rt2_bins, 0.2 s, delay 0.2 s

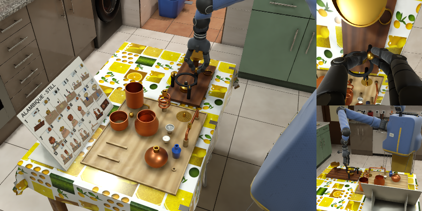R 751 -272 124, 0 0 -100, -88 -47 0, 9, tips 0 -16 176, 15 14 178, -15 16 178. Base. Camera -27 792 1046, 52 -53 -67, -71 -71 0

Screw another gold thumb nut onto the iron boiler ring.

0 128 128 127 128 128 128 255 128 128 128 128 128 128 128 128 128 128 128 128
